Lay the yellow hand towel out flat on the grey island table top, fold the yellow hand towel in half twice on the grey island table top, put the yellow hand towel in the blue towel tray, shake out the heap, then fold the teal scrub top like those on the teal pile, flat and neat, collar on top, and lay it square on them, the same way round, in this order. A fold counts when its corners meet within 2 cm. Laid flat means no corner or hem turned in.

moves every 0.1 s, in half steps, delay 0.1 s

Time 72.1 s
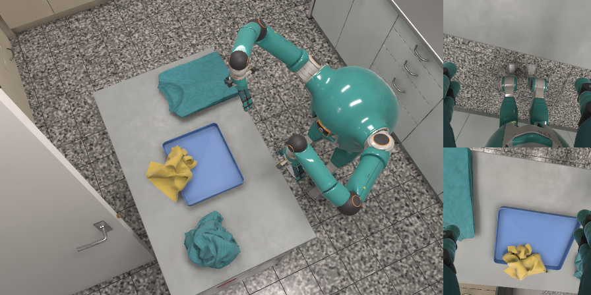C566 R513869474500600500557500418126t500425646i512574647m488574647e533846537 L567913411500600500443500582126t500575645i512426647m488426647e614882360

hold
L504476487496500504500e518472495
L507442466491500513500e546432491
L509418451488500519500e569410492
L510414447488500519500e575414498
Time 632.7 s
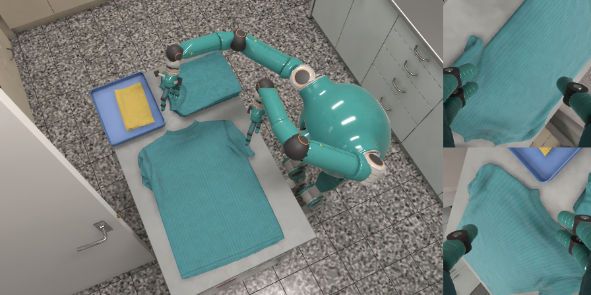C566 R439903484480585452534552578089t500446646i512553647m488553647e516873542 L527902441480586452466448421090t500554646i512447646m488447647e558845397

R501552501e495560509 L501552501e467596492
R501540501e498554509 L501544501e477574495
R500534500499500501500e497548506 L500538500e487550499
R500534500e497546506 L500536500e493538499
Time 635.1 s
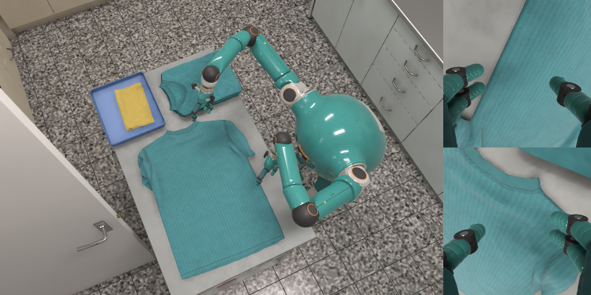C566 R476919479478593471564537567072t500455646i512544647m488544647e532878556 L542919399478593472436464432073t500546646i512456646m488456647e570862343

R583496483509520490500i500499500m500499500 L531498406507522490500i500501500m500501500e595526408
R586496483509522490500t500503500i500498500m500498500 L531498406508520488500t500497500i500503500m500502500
R586498486508522488500t500507500i500495500m500495500 L532494408509520490500t500493500i500505500m500505500
R584494487508522488500t500503500i500498500m500498500 L532492408508522491500t500497500i500502500m500502500
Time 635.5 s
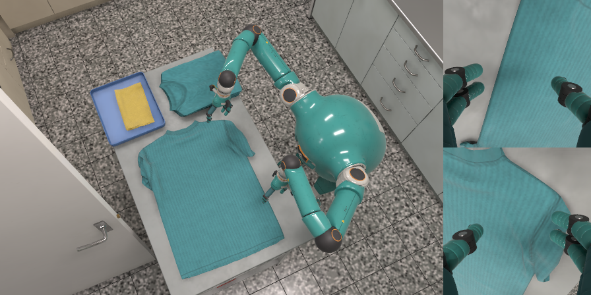C566 R496918476480596482578527557074t500454646i512545647m488545647e531878555 L550918377482597482422475443074t500546646i512455646m488455647e596870318

R586494486509520490500t500509499i500493500m500493500 L534492406508522491500t500491500i500507500m500507500e617522452
R583494486509520490500t500499500i500500499m500501500 L532494405507522490500t500501500i500499500m500499500
R583496486509522490500t500498500i500501500m500501500 L532496405507522490500i500499500m500499500
R560498490508516491500 L526498429507516493500
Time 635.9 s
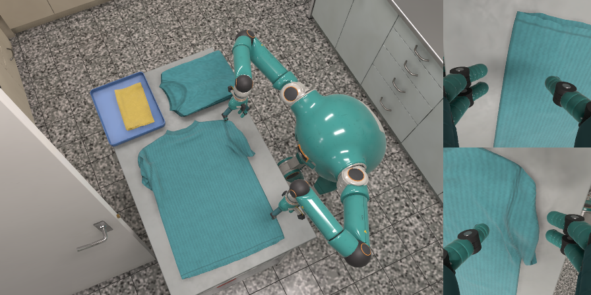C566 R515917473485598490588518545065t500459646i512541646m488541647e521884548 L558916357486599491412484455065t500541646i512459646m488459647e621874310

R527498494 L513498468
hold
hold
hold
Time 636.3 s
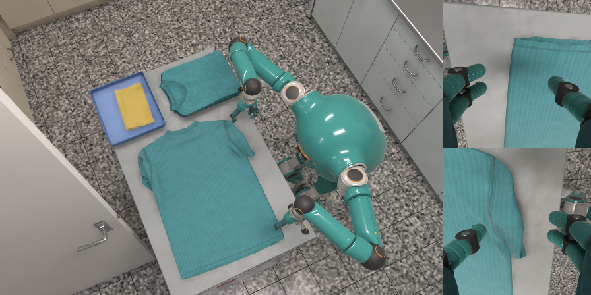C566 R521917473487599494590515541069t500456646i512543647m488543647e518885545 L560916350488599495410487459069t500544646i512457646m488457647e626875310

hold
hold
R501498501 L499498501
hold
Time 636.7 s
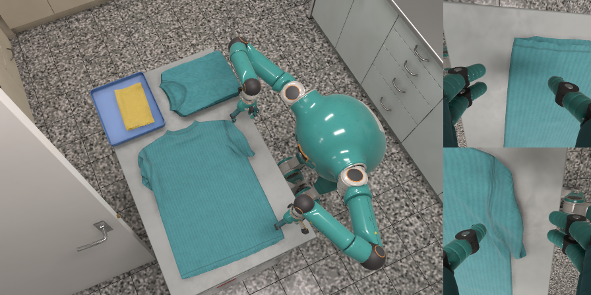C566 R521917473487599494590514541069t500456646i512543647m488543647e518885545 L560916350488599494410486459069t500544646i512457646m488457647e626875310

hold
R497504500t500501500i500499500m500499500 L499504499t500499500i500501500m500501500
R490522496501502499500t500503500i500498500m500498500 L496524496501500496500t500498500i500502500m500502500
R484542491503502494500t500510499i500493500m500493500 L492544490503500494500t500491499i500507500m500507500
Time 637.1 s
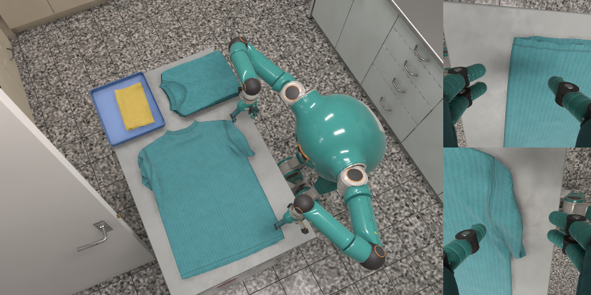C566 R520917473487599494590514541069t500456646i512543647m488542647e517886546 L560917350488599494410487459069t500544646i512458646m488457647e625876310

R481554488504500493500t500505500i500495500m500495500 L489554488504500493500t500495500i500505500m500505500
R480556490504500493500t500505500i500495500m500495500 L491556489502500491500t500495500i500505500m500505500
R481554488503500494500t500502500i500498500m500498500 L492556490502500491500t500495500i500505500m500505500
R482552490503500494500t500509498i500494499m500494499 L494556489504500493500i500505500m500505500
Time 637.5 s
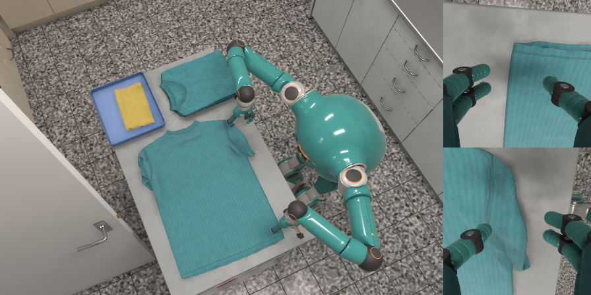C566 R516929470493600497591508540056t500463646i512537647m488537647e515892544 L558928348494600496409493459057t500537645i512463646m488463647e623879309

R490542493t500501500i500497500m500497500 L495546493t500496500i500505500m500505500e499508499
R497530497t500506499i500495499m500495499 L499534499t500494499i500504499m500505499
R501524499t500497501i500500501m500501500 L500526500t500499500i500502500m500502500
R501522499i500501500m500501500 L501526499500500500500t500493499i500505499m500506499
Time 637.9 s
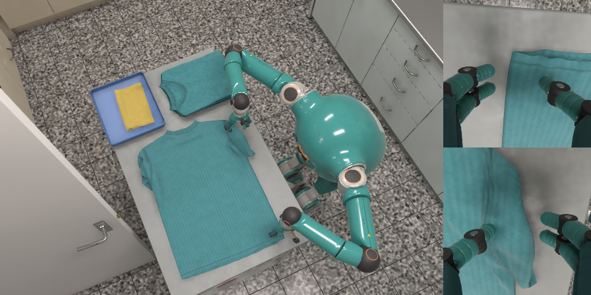C566 R515937469495600498591506541047t500469645i512533646m488532646e514896543 L557937347497600498409496459045t500531645i512469646m488469646e623881308

R500524500 L500528500t500501500i500500501m500500501
R500522500 L500524500m500499500
R499514501 L500514500
Lt500502501
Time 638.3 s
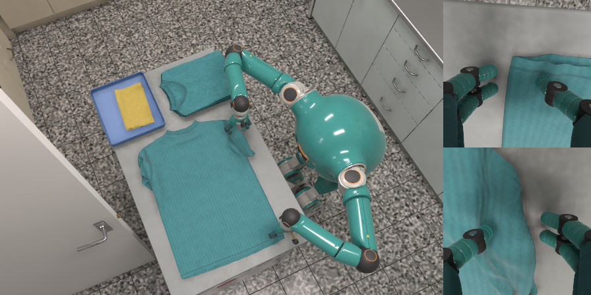C566 R515942469495600498591506541051t500466646i512534646m488534646e514897544 L558943347497600498409496459044t500531645i512469647m488470647e623883308

R500500500
hold
L500500500
R500504500 L500504500
R500506500 L500506500
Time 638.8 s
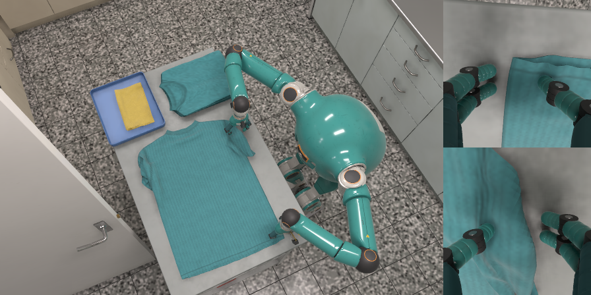C566 R515942469495600498591506541051t500466646i512534646m488534646e514897544 L557943347497600498409496459046t500532646i512469647m488469646e623883308

R500506500 L500506500
R500506500 L500506500
R500506500 L500508500
R499506499
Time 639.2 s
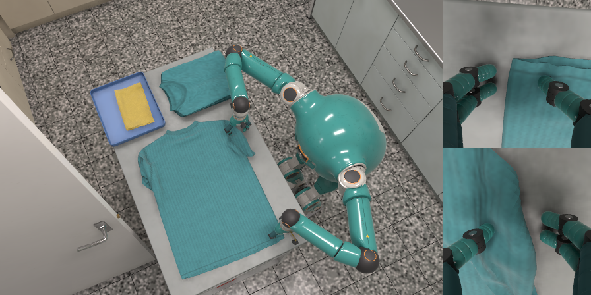C566 R515943469495600498591506541051t500466646i512534646m488534646e514898544 L558944347497600498409496459046t500532646i512469646m488469646e623883308

R499504499
hold
Lm500500501
Ri500499501m500500501
L499506499500500500500
R499504499501500496500 L499506499501500496500
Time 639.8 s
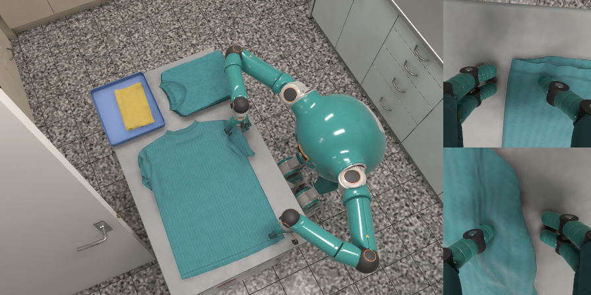C566 R515944469495600498591506541051t500466646i512534647m488534647e514898544 L558944347497600498409497459046t500532646i512469647m488469646e622883308

R499506499502500491500t500502500i500497500m500498500 L499508499504500493500t500499499
R499504499503500494500t500506499i500496499m500496499 L499506499t500494499i500504500m500504500
R499504499t500513497i500490498m500491498 Lt500489498i500509498m500509498
Rt500519495i500486497m500485497 Lt500483496i500513497m500513497
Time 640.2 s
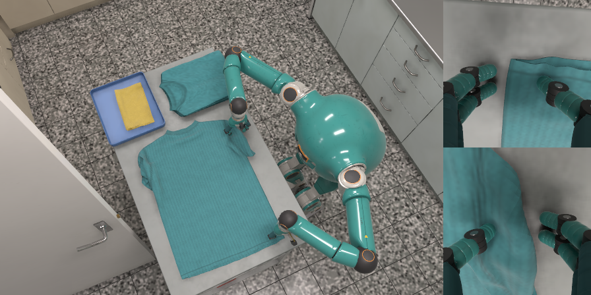C566 R514944469499600499591501541045t500469645i512531646m488531646e513899543 L557944347500600500409500459042t500530645i512471647m488470647e621883308

R500504500t500500501i500498501m500499501 L503506500i500511497m500511497
L501506501t500505502i500497501m500497501
R500504500t500494503i500504502m500504502 Lt500507503i500496502m500496502
Rt500497502i500501501m500501501 L500504500t500510504i500495503
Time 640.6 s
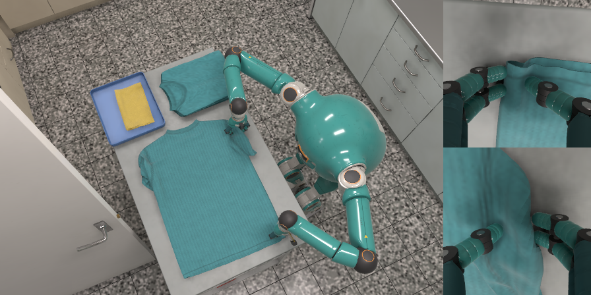C566 R514944469498600499591502541033t500474645i512525646m488525646e513899543 L557944347500600500409500459025t500520643i512478645m488478645e621883308

Rt500502501i500497501m500498501 Lt500504503i500500502m500500502
Rt500502500i500499500m500499500 Lt500496499i500504499m500504499
Rt500510497i500493498m500493498 Lt500486496i500511497m500512497
R500506500t500518493i500486496m500486496 Lt500482493i500514495m500514495
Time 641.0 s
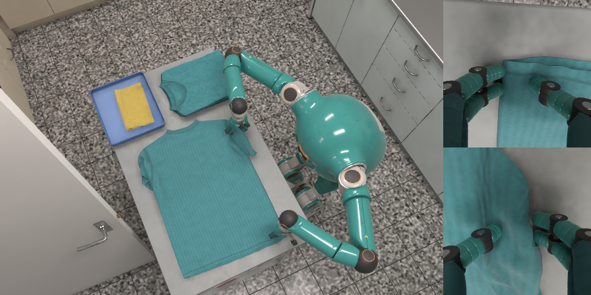C566 R514944469498600499591502541029t500477645i512523646m488523646e513899543 L557944347500600500409500459019t500517643i512482645m488481645e621883308

Rt500520493i500485496m500485496 Lt500489497i500509498m500509498
Rt500510497i500492498m500492498 Lt500498500i500503500m500503500
R500502500t500501502i500498501m500498501 L501502501t500503503i500499502m500499502
R500504500t500496503i500501502m500501502 L500506500t500504503i500498502m500498502
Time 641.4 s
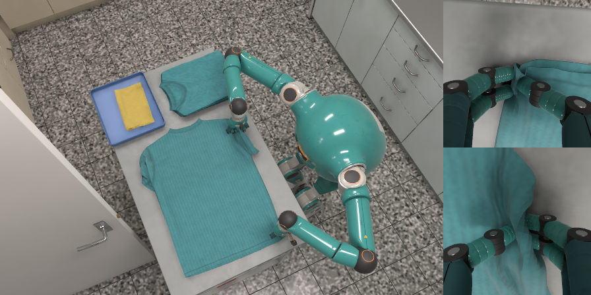C566 R515945469499600499591501541002t500492640i512511643m488512643e513900543 L557945347500600500409500459003t500509641i512489643m488489643e621884308

R499506499t500495503i500502502m500501502 Lt500504503i500497502m500497502
Rt500495503m500502502
Lt500505503i500497502m500497502
Rt500495503i500504502m500503502 Lt500506503i500496502m500496502
Rt500492503i500506502m500506502 L500506500t500509503i500494502m500494502
R500506500t500490503i500507502m500507502 Lt500510503i500493502m500493502
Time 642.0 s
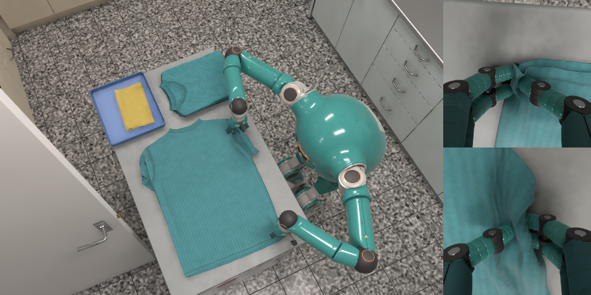C566 R515945469498600499591502541005t500490642i512512644m488512644e513899543 L557944347500600500409500459005t500510643i512488645m488488645e621884308

Rt500490503i500508502m500508502 Lt500510503i500493502m500493502
R499506501t500490503i500507502m500508502 Lt500510503i500493502m500493502
Rt500491503i500507502m500507502 Lt500510503i500493502m500494502
Rt500491503i500506502m500506502 Lt500509503m500494502
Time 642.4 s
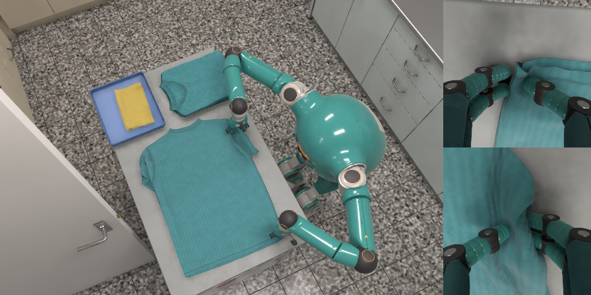C566 R515944469498600499591502541015t500484644i512516645m488516645e513899543 L557944347500600500409500459014t500516644i512484646m488484646e621883308

Rt500492503i500506502m500506502 Lt500509503i500494502m500494502
hold
Ri500505502m500505502 Lt500508502i500495501
Lt500507502m500495501
Li500496501
hold
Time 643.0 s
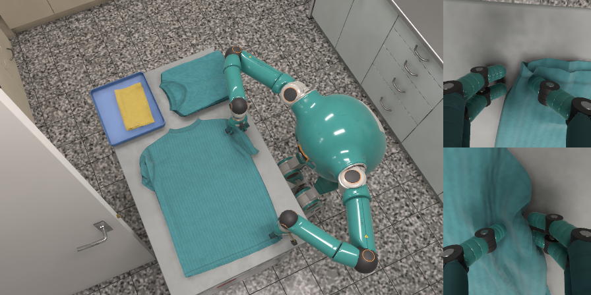C566 R514944469498600499591502541024t500479646i512520647m488520647e513899543 L557944347500600500409500459025t500521645i512479647m488479647e621883308

Rt500495502 Lt500506502
Rt500496502i500503501m500503501 Lm500497501
R500508500t500503500i500498500m500498500 L501508499t500499500i500501500m500501500
Rt500510497i500492498m500492498 Lt500491497i500508498m500508498
R500506500t500516494i500487496m500487496 L500506500t500482493i500514495m500515495
Lt500478490i500518493m500518493
Rt500506499i500495499m500495499 Lt500485493i500513495m500513495
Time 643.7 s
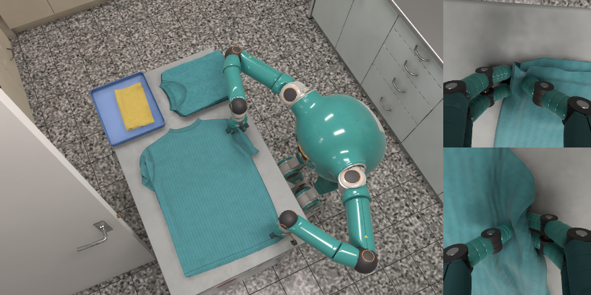C566 R514945469499600499591502541001t500491641i512510644m488510644e513899543 L557945347501600500409500459000t500507640i512491643m488491643e621884308

R500502500t500499501i500499500 L500502500t500513506i500492504m500491504
R500504500t500498502i500501501m500501501 L500504500t500516507i500489505m500489505
Rt500497502i500501501m500501501 L500506500t500517507i500488505m500489505
Rt500497502i500502501m500502501 Lt500514505i500490503m500490503
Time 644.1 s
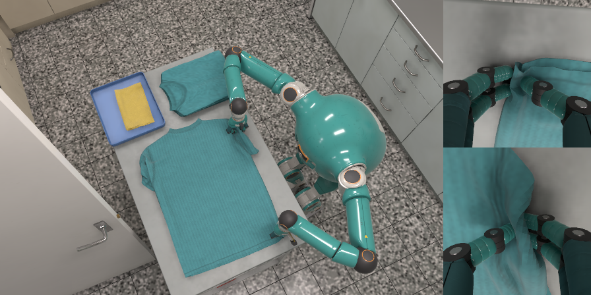C566 R515944469498600499591502541002t500491643i512510645m488510645e513899543 L557944347500600500409500459014t500515644i512485646m488485646e621883308

Rt500496502m500502501 L501510499t500509504i500495502m500495502
R499506499i500502501m500502501 L501510499t500500501i500501500m500501500
Rt500495503i500503502m500503502 L500508497t500494498i500507498m500507498
Rt500497502i500502501m500501501 Lt500487495i500512496m500512496
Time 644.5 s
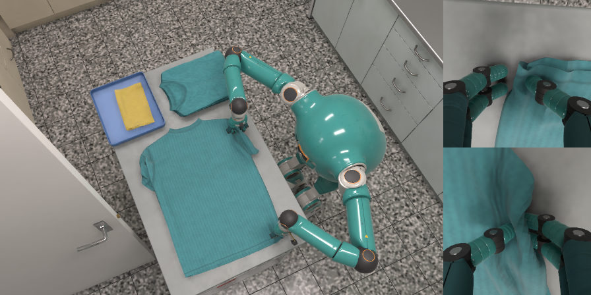C566 R515944469498600499591502541003t500490643i512511645m488511645e513899543 L557944347500600500409500459018t500517646i512482647m488483647e621883308

Rt500501500i500498500m500498500 L500506500t500481491i500517493m500517493
R500506500t500505499i500495499m500495499 Lt500483492i500514494m500515494
Rt500503499i500496499m500496499 L500502500t500504503i500497502m500498502
R500504500t500502500i500498500m500498500 L500504500t500499501i500501501m500501501
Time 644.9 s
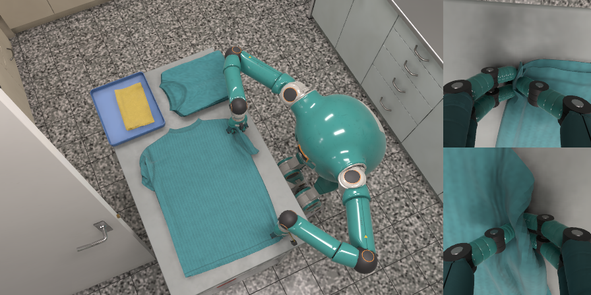C566 R514944469498600499591502541001t500492643i512509645m488509645e513899543 L557944347500600500409500459000t500508643i512491645m488491645e621884308

Rt500500501i500499500m500499500 Lt500495499i500504499m500504499
Rt500499501i500500501m500500501 L500506500t500497499i500504499m500504499
R500506500 Lt500499500i500502500m500502500
Rt500498501i500501500m500501500 Lt500500501i500501500m500501500
Lt500501501i500500501m500500501
Lt500502501
Ri500501501m500501501 Li500499500m500499500
Lt500502501
Rt500501500i500498500m500498500 Li500499501m500499501
R500504500t500504499i500496499m500496499 L500504500t500504502i500498501m500498501
Rt500509496i500492497m500492497 Lt500500502i500502501m500502501
Rt500515493i500488495m500488495 Li500503501m500503501
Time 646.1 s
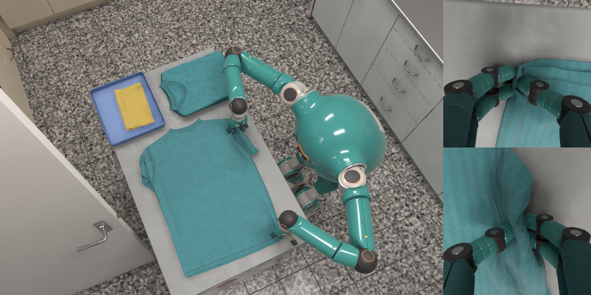C566 R514944469498600499591502541001t500491644i512509646m488509646e513899543 L557944347500600500409500459001t500509644i512490646m488491646e621884308

R500502500i500488495m500488495 Lt500499502
Lt500497501i500505500m500505500
Rt500514493 Lt500496501i500506500m500506500
Lt500501500i500507499m500507499
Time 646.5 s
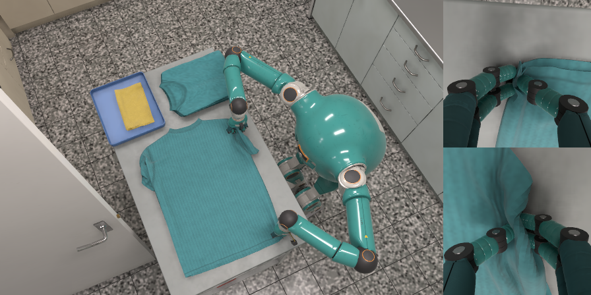C566 R514944469498600499591502541000t500492643i512508645m488508645e513899543 L557944347500600500409500459000t500508645i512491647m488492647e621883308

Li500508499m500508499
R500498500 L500506500t500493497i500507497m500507497
R500492500 L501498499t500485494i500511494m500511494
R500488500 L501492499t500478490i500515492m500516492
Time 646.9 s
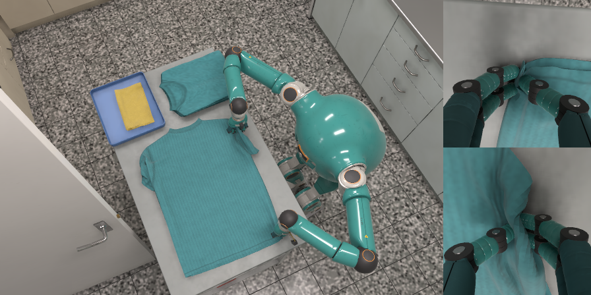C566 R515944469499600499591501541000t500493643i512508645m488508645e513899543 L558944347501600500409501459000t500510646i512494648m488494648e621883308

R503486500m500488495 L501488501t500478489i500517491m500517491
R506484503 L504486504499500501500
R509484505 L512486505497500503500
R510484507t500515493 L516486506497500506500
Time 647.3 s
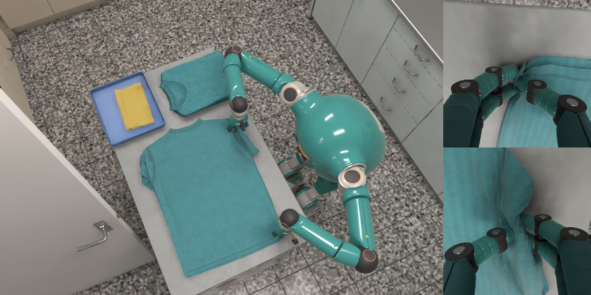C566 R516940470499600499591501541000t500493643i512508645m488508645e514897543 L559941348500600499409499459000t500508646i512493648m488493648e623882308

R512484508499500501500 L517486505497500506500
R512482508i500488495 L516486503497500506500
R512484508 L516488503499500504500
R509488505501500501500m500487494 L510492504499500504500
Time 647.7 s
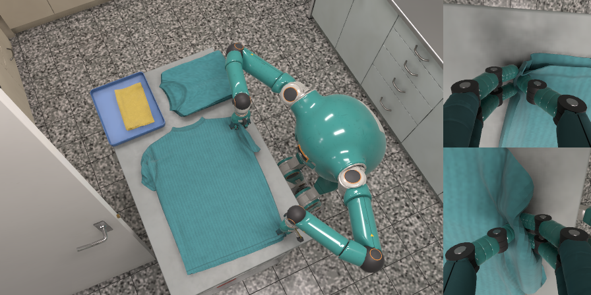C566 R518937471498600499591502541000t500493644i512508646m488508646e515894545 L562938348495600497409495459000t500508646i512493648m488493648e627881308

L506496503499500501500
R500500500500500500500t500515492
hold
R500500500
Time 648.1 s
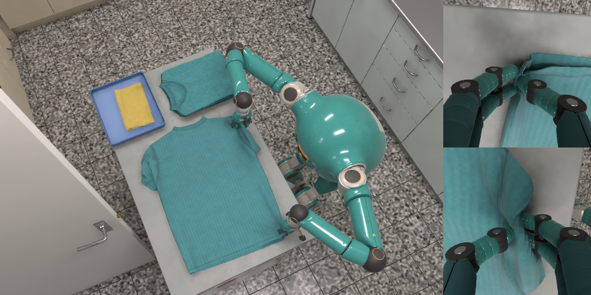C566 R519936471497600499591503541000t500493644i512508646m488508646e515894545 L563937349495600497409494459000t500508646i512493648m488493648e628880308

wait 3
B498500500
B488499502
B473498505
B458496507
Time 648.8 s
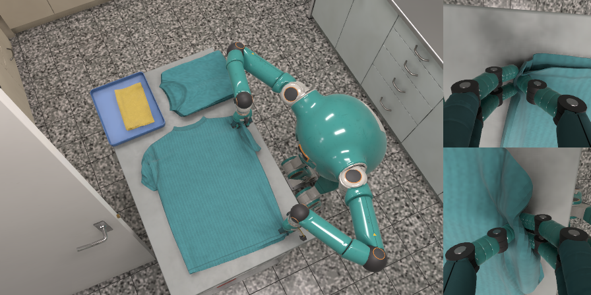C566 R520936472498600499591502541000t500493644i512508646m488508646e517894545 L565938350495600497409494459000t500508646i512493648m488493648e630880309

B449496509
B448496509
B455496508
B468497505
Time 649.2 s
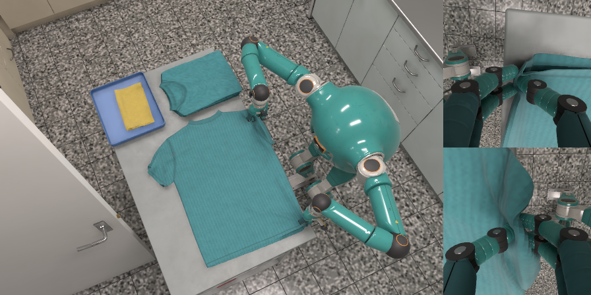C566 R541936482497600499590503544000t500493644i512508646m488508646e535894555 L590937360494600497410493456000t500508646i512493648m488493648e656880322

B485499503
hold
hold
hold
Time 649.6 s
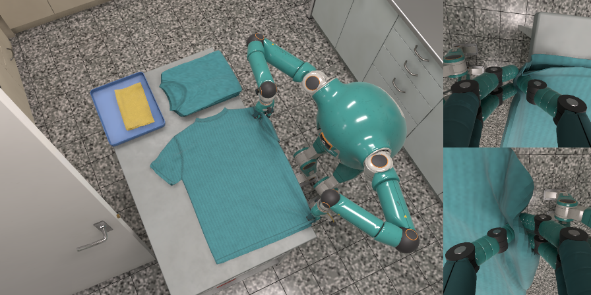C566 R544936483497600499590503544000t500493644i512508646m488508646e538894556 L593937362495600497410494456000t500508646i512493648m488493648e660880324

hold
hold
hold
hold
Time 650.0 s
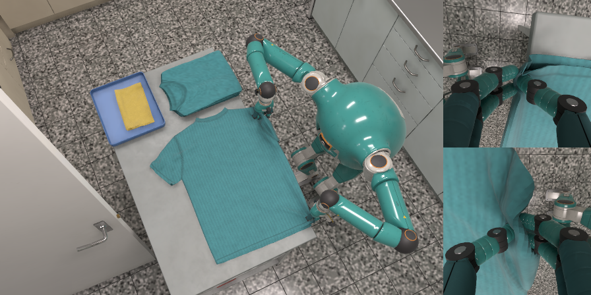C566 R544936483497600499590503544000t500493644i512508646m488508646e538894556 L593937362495600497410494456000t500508646i512493648m488493648e659880324

hold
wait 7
R488490495 L493492496501502499500
R477478493501502499500 L484482491
R473474491501504496500 L480478490501502499500
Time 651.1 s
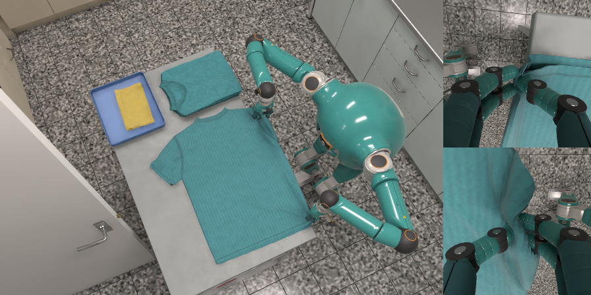C566 R542934482497600499590503544000t500493644i512508646m488508646e537894554 L592936361495600497410495457000t500508646i512493648m488493648e658880324

R474474490e491494486 L481478491501504499500
R474474490501504499500e492482485 L483478492501504499500
R474472490501504499500e494478486 L482478490501504496500
R471478487501502496500e492482485 L480482490503502494500
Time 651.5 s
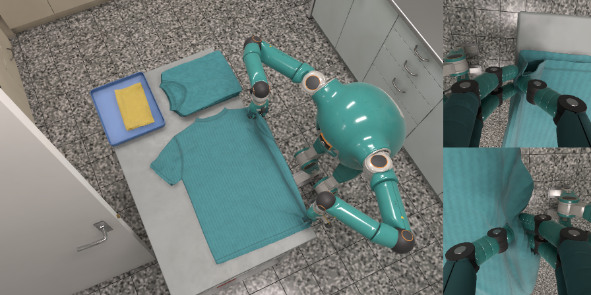C566 R537929480500600500591500542000t500493644i512508646m488508646e535893552 L588932360496600498409496458000t500508646i512493648m488493648e656880324

R470484486503500494500e489488479 L478488488504500493500
R470486486503500494500e489488479 L477488487504500493500
R470486486503500494500e489490479 L477488487502500491500
R470484486501500496500e492482479 L475486488502500491500
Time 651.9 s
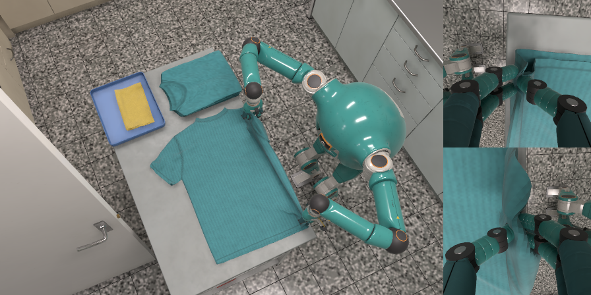C566 R530925477504600502591495541000t500493644i512508646m488508646e532889547 L583928357502600501409502459000t500508646i512493648m488493648e648880324

R471486487503500494500e490486478 L474490490502500491500
R471484487503500494500e490486478 L475486488504500493500
R470488489503500494500e493482481 L475490488504500493500
R470498489504500493500e493484481 L475498488504500490500
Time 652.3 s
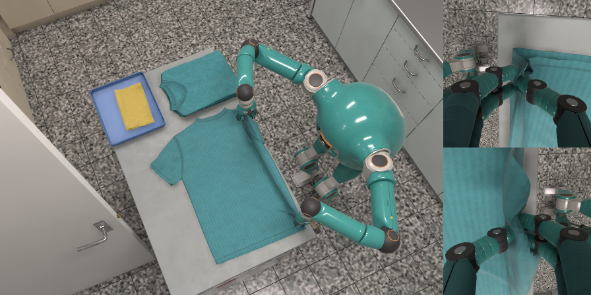C566 R524922474509600504591490541000t500493644i512508646m488508646e531885542 L578925354508600504409509459000t500508646i512493648m488493648e641881325

R471508487504500493500e490490475 L477508490504500490500
R471514487505500491500e490494475 L475512488504500490500
R470516489504500490500 L475514488504500490500
R473514489504500490500e489500474 L475514488504500490500
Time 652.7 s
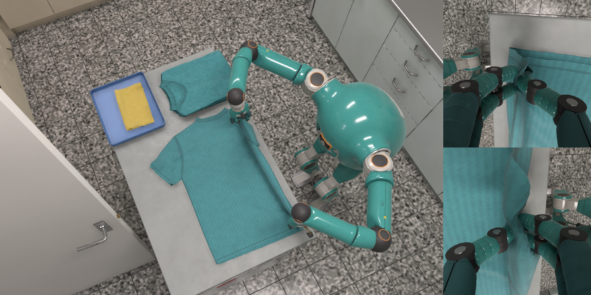C566 R519923472515599507590484541000t500493644i512508646m488508646e529884538 L574927352515599507410516460000t500508646i512493648m488493648e635882326

R473514489504500490500e490492472 L474512490504500490500
R474516487504500490500e491490471 L475514488504500490500
R472516486505500491500e491492468 L475514488504500490500e467502513
R474518487504500493500 L475516491504500490500e467492516
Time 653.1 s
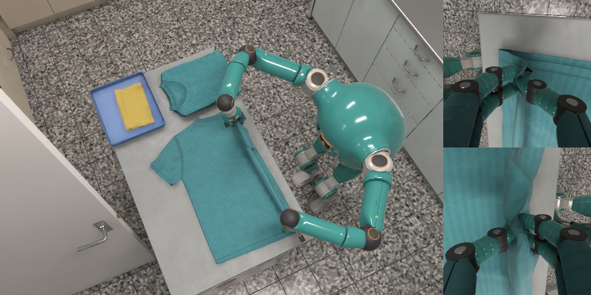C566 R512927469524597510588474540000t500493644i512508646m488508646e526883530 L568930350524597511412526461000t500508646i512493648m488493648e625884329

R478522488504500493500e492500474 L477518493504500493500
R478528491504500493500e490500469 L480524493504500493500
R478526488504500493500 L480526493502500491500
R478528488502500491500 L478526491502500491500
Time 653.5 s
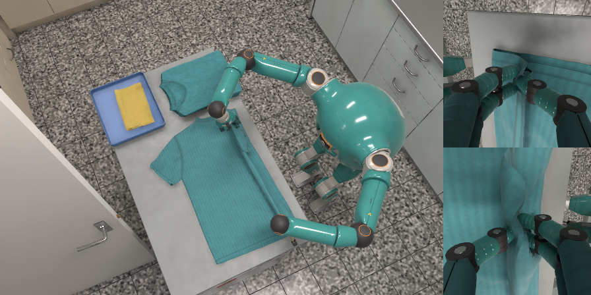C566 R507932467529595513586468539000t500493644i512508646m488508646e524884524 L563934348530594514414533461000t500508646i512493648m488493648e619885332

R478526491502500491500e491506468 L480520493504500493500
R486516495 L487514496
hold
hold
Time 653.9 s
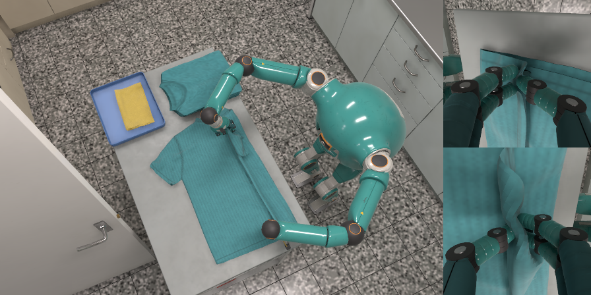C566 R504936465534593515585463538000t500493644i512508646m488508646e523885520 L560938347534593516415538462000t500508646i512493648m488493648e614887334

hold
hold
hold
R500500500501500499500
R497500500
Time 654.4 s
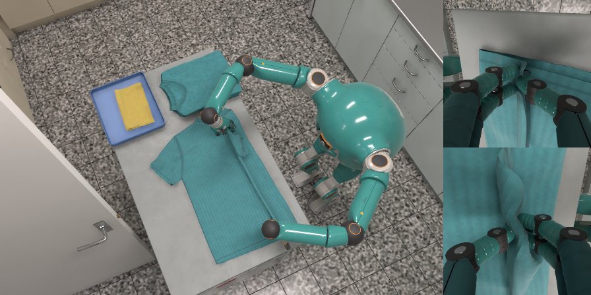C566 R504936465534593515585463538000t500493644i512508646m488508646e523885520 L560938347534593515415537462000t500508646i512493648m488493648e615887333

hold
R500500500
hold
hold
hold
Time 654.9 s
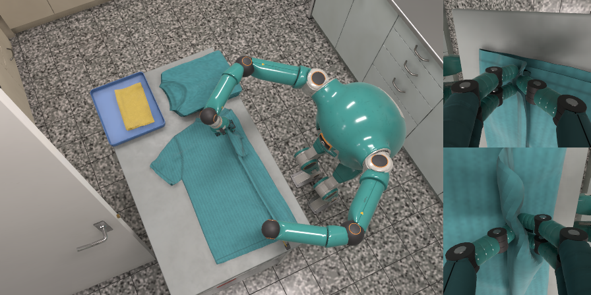C566 R504936465534593515584462538000t500493644i512508646m488508646e523885519 L560938347534593515415537462000t500508646i512493648m488493648e615887333

hold
hold
hold
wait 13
R499506499 L497506497
